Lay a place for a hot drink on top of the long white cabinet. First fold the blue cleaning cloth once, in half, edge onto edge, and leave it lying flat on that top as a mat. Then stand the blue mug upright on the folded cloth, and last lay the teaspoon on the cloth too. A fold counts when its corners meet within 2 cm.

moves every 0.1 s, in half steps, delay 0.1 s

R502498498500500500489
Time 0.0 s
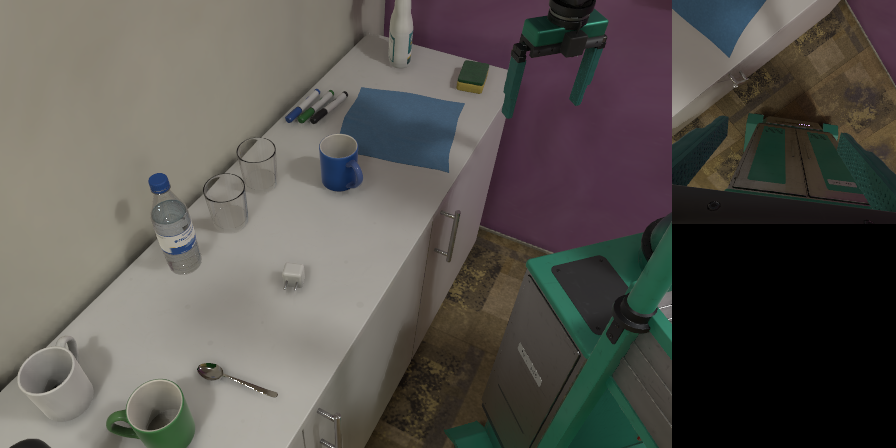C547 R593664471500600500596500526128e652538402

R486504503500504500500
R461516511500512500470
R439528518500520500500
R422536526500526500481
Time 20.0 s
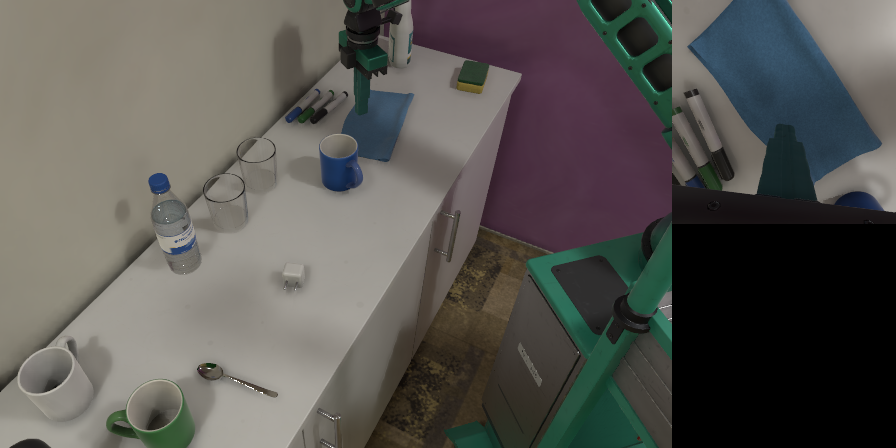C547 R511701516500600500547500412000e587580464

R489514408
R482526428
R474532449
R471530472
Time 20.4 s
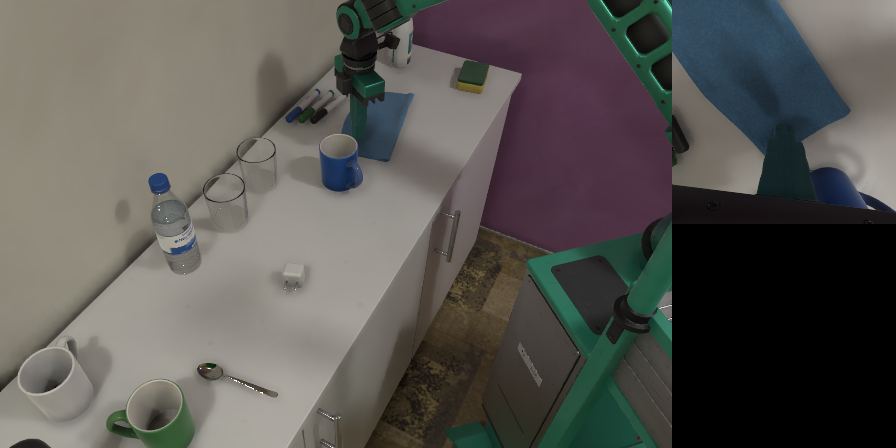C547 R508706502500600500547500412000e586578460

R471520488
R472514496
R475508500
R480508501
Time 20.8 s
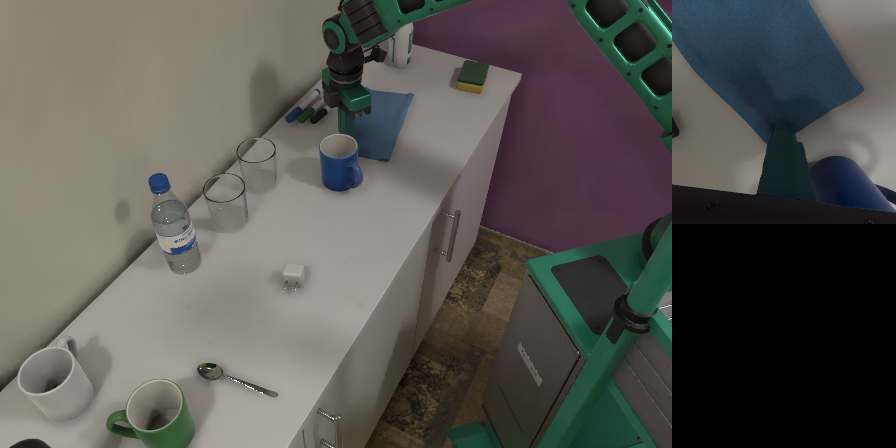C547 R502710499500600500547500412000e580583460

R485508499
R494506499
hold
R500482498
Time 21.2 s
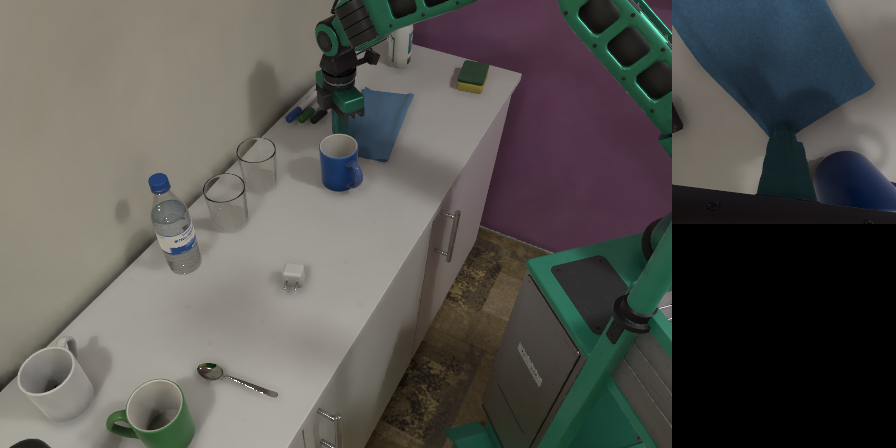C547 R499711500500600500547500412000e578586460

R502454498
R502426498
R501408496
R502406489
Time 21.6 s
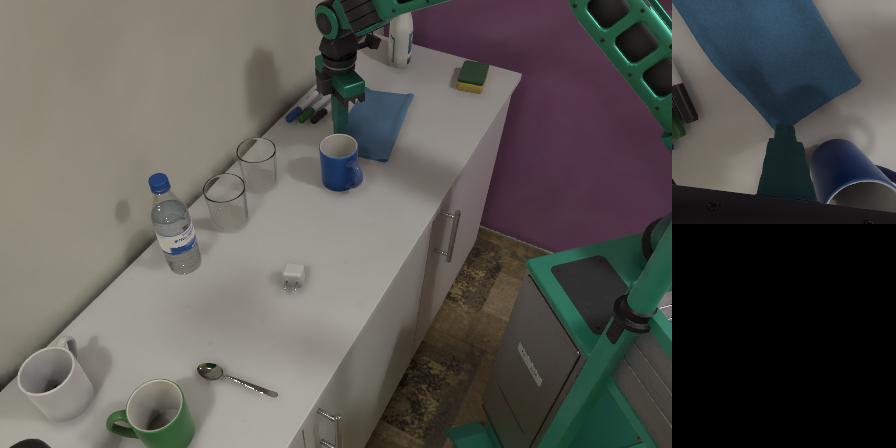C547 R499698500500600500547500412000e581580457

R501412487
R502438489
hold
hold
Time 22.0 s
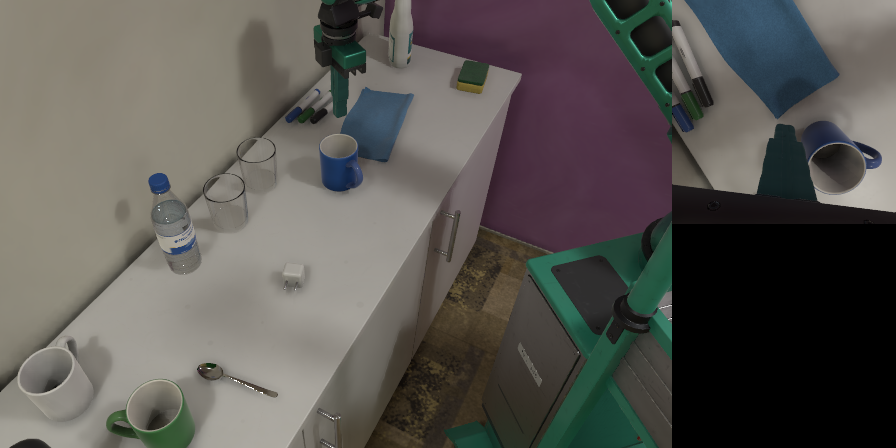C547 R499685498500600500547500412000e584575453

R500500498
hold
R501496494500494500518
R501490479500478500500
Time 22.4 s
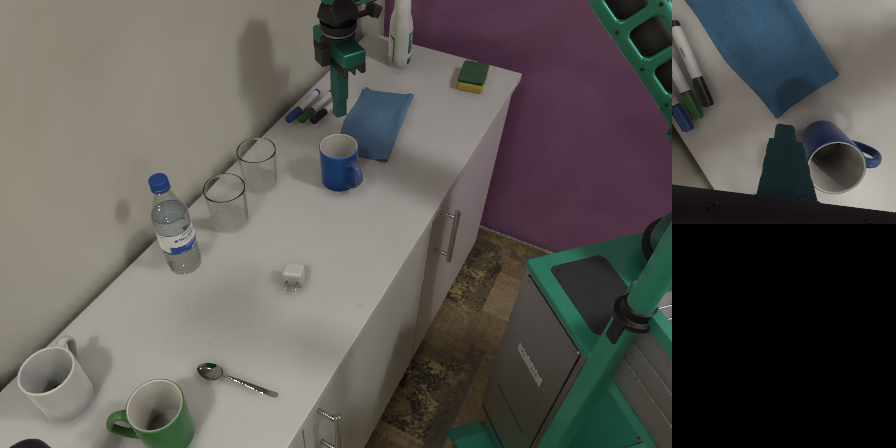C547 R499685498500600500547500412000e583575453

R503486467500462500535
R502486463500454500500
R500488463500452500540
R501494461500454500529
